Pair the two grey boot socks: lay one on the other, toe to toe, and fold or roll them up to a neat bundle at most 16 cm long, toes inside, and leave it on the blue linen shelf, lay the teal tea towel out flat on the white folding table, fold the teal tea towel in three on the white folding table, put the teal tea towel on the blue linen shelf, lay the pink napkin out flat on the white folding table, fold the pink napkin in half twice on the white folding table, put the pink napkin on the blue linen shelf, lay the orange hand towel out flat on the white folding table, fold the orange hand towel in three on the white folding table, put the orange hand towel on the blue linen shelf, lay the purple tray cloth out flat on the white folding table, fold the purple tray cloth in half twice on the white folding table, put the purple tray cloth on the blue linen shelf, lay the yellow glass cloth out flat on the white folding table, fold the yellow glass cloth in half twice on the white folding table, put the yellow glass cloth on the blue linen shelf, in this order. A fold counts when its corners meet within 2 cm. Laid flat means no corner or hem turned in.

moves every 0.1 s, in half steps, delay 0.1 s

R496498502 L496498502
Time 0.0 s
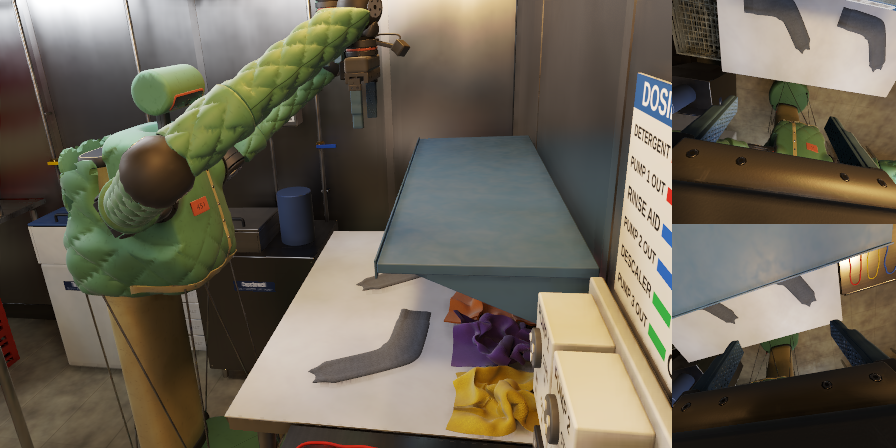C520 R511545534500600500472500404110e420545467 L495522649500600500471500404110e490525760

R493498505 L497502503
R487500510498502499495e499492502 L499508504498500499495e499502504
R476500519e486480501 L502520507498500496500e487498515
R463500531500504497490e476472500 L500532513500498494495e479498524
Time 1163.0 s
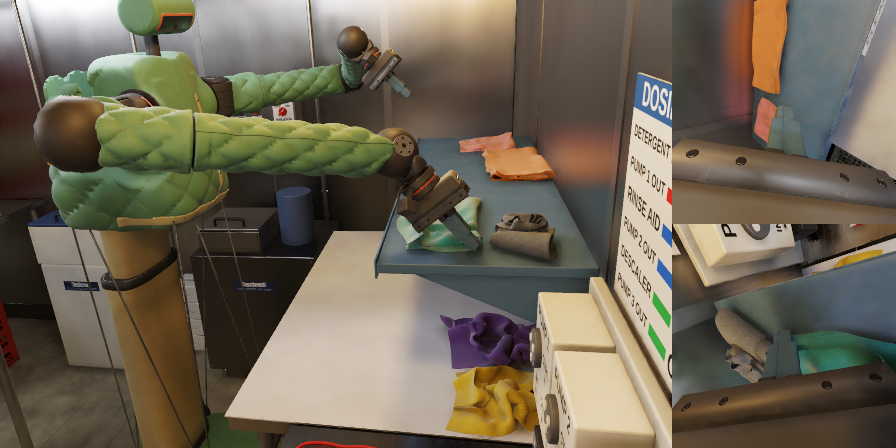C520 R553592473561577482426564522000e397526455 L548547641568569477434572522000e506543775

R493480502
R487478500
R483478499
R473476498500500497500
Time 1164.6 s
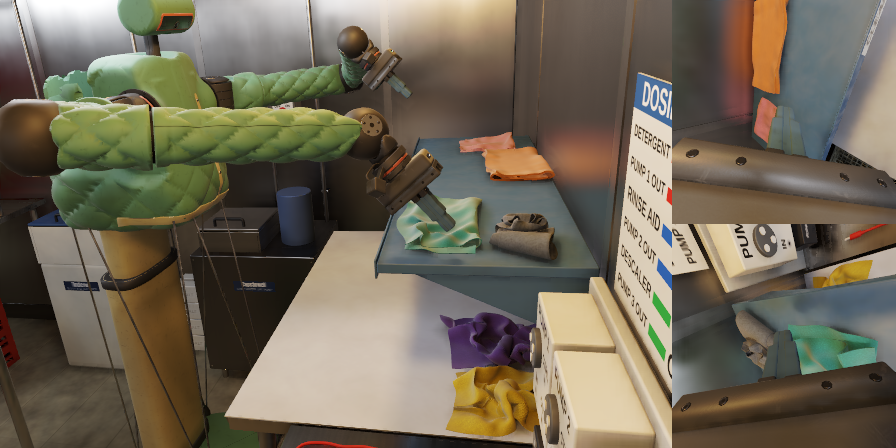C520 R542581470564575481428566521000e383525451 L548547641568569477434572522000e506543775

R496496502
hold
hold
hold
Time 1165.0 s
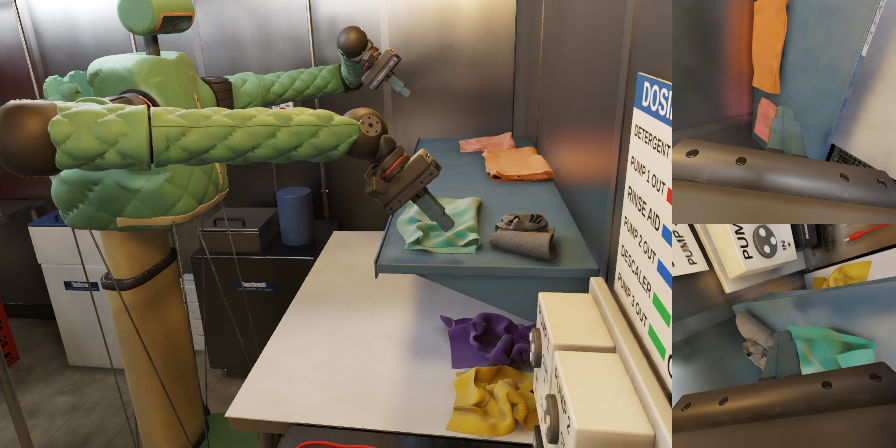C520 R542581470564575481428567521000e383526451 L547547641568569477434572522000e506543775

R494494510
R484494518e513492503
R475494529
R468492538499500502500
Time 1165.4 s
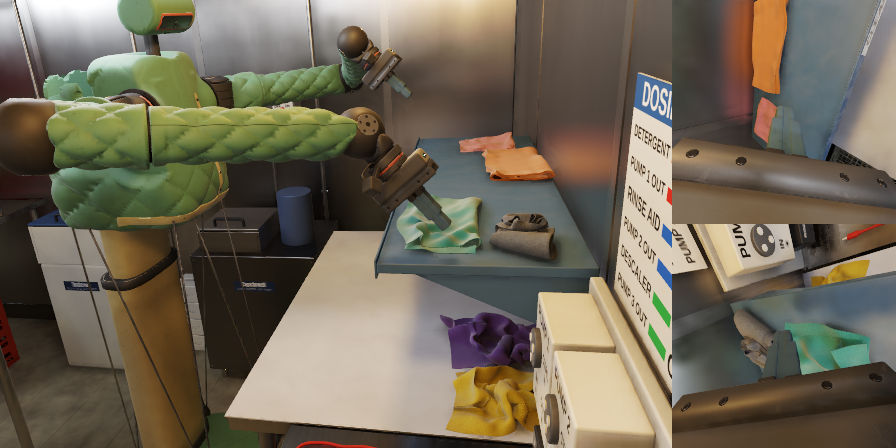C520 R540581472564575481428567521000e382525451 L548547641568569477434572522000e506542775

R465496541
R466498540
R473500535502500501500
R481500528
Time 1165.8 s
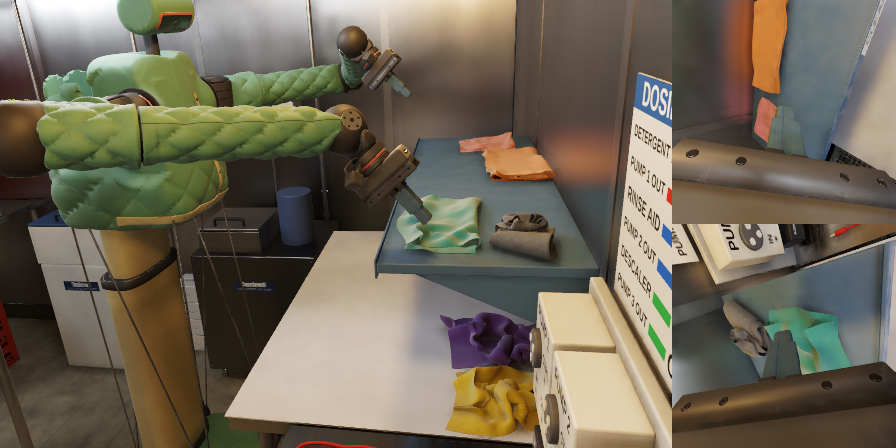C520 R533581480563575481428566521000e378525451 L547547641568569477434572522000e506542775

R486504525
R492510519
R491518516
R491522516
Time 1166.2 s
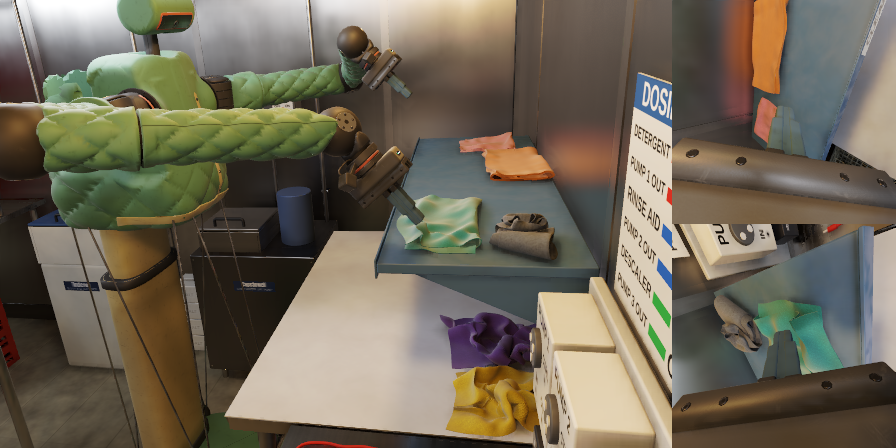C520 R531583484563575481428566521000e377526450 L548547641568569477434572522000e506542775

R494524513e523500504
R497524510
R497518510
R495512509
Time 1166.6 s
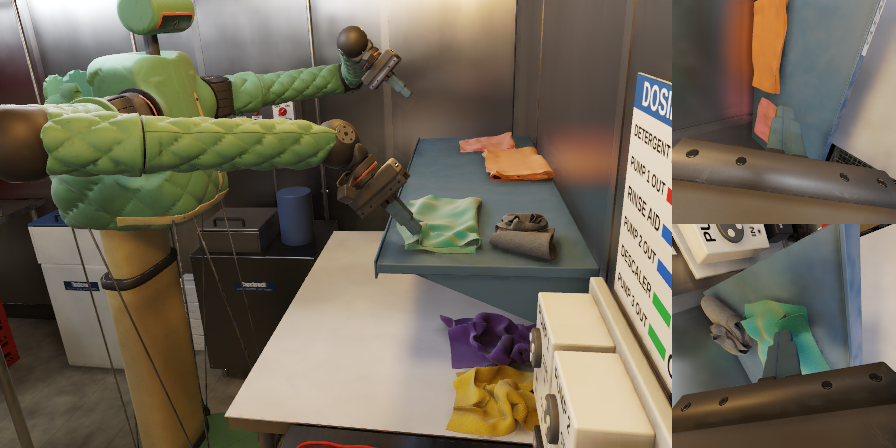C520 R530589486563575481428566521000e378527450 L547547641568569477434572522000e506542775

R498504506
hold
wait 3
R497498503
hold
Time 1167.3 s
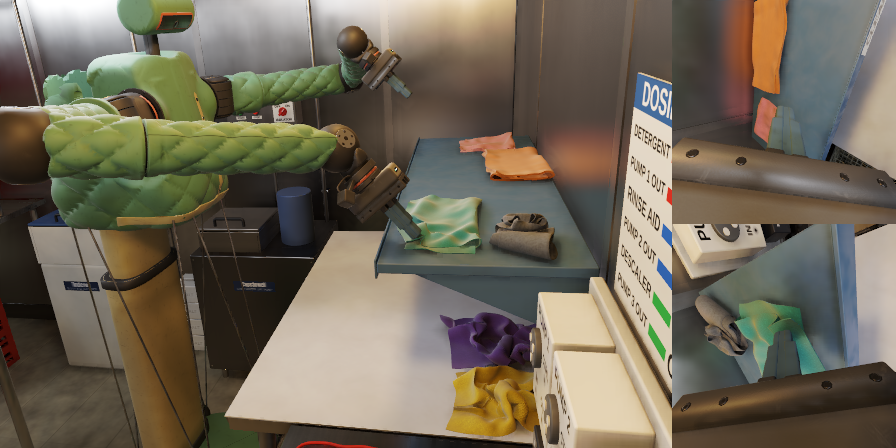C520 R530591487563575481428566521000e378528450 L547547641568569477434572522000e506542775

R497500503
hold
R497500503
hold
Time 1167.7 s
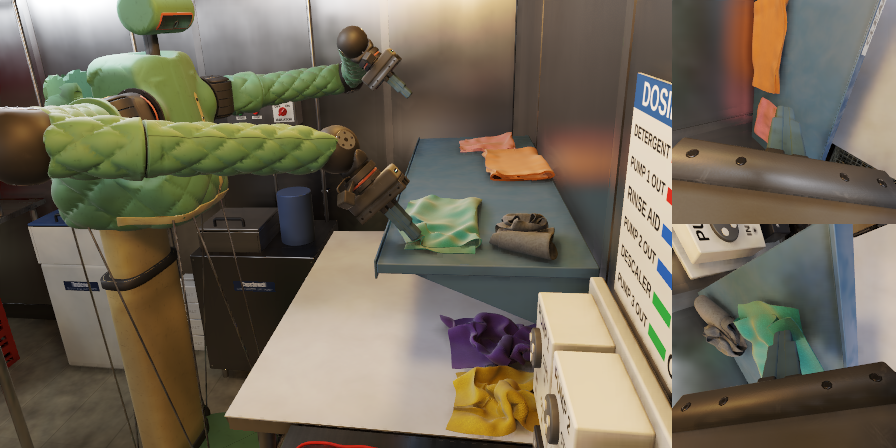C520 R530591487563575481428566521000e378528450 L547547641568569477434572522000e506542775

R499498504
R499498504
R497500503
hold
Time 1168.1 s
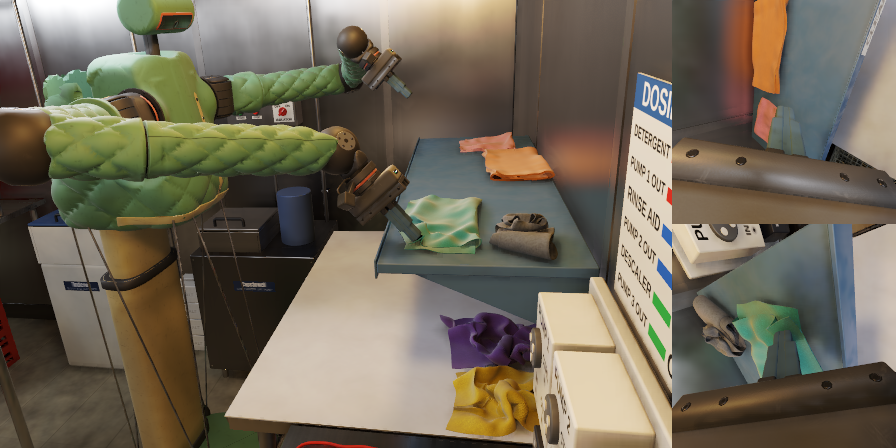C520 R530592487563575481428566521000e378528450 L547547641568569477434572522000e506542775

R496500505
R493500505
R490500505
R489498507
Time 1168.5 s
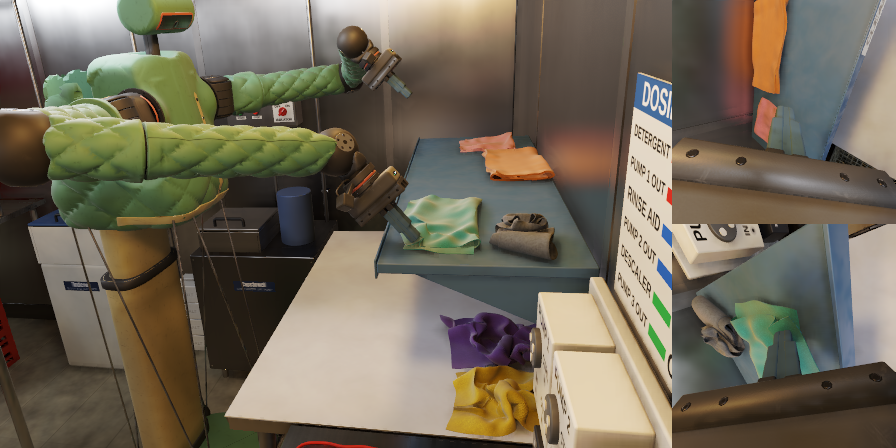C520 R529592487563575481428566521000e378528450 L547547641568569477434572522000e506542775

R486498507
R486500507
R486500507
R485498508
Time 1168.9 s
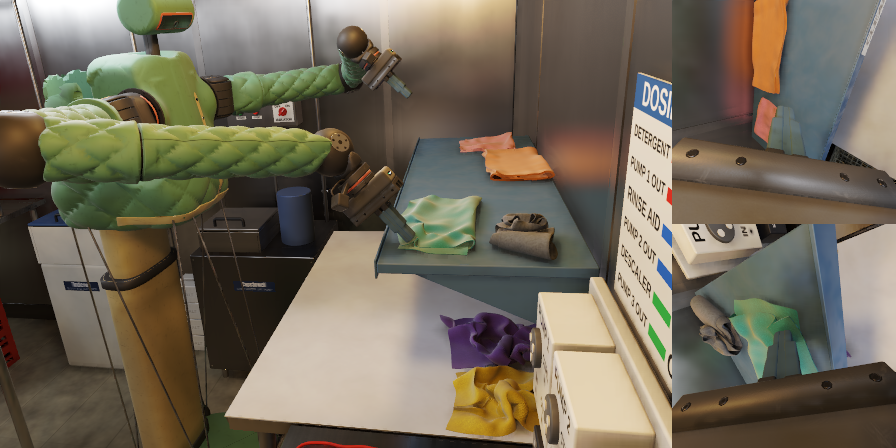C520 R527592488563575481428566521000e376529450 L547547641568569477434572522000e506542775

R484498507
R486500507
R489500507
R490498505
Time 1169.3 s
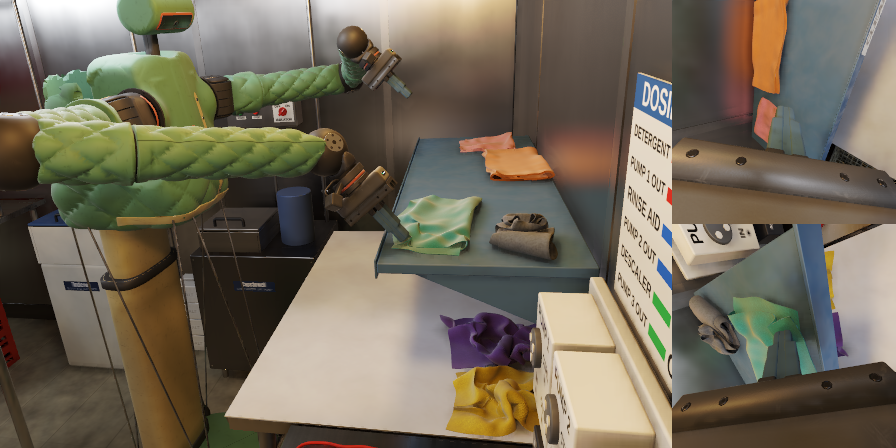C520 R524592489563575481428566521000e374530449 L547547641568569477434572522000e506542775

R493498505
hold
R497498503
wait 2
R497494503
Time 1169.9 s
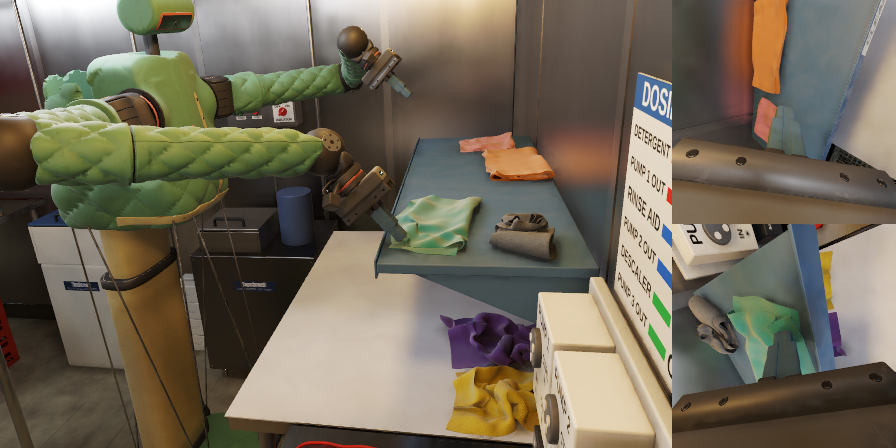C520 R523592489563575481428566521000e373530449 L548547641568569477434572522000e506542775

R497492503
R499486502
R499482502
R497480503
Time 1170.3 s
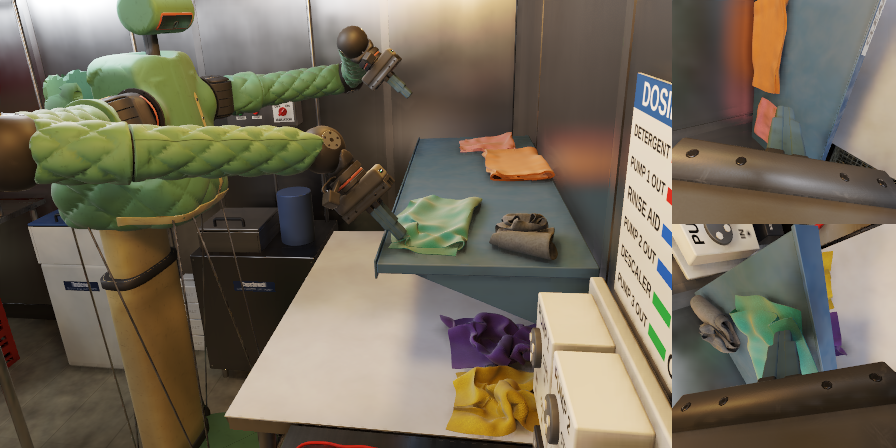C520 R523591489563575481428566521000e373530449 L547547641568569477434572522000e506542775

R499478502
R504478501
R510476501
R520472498
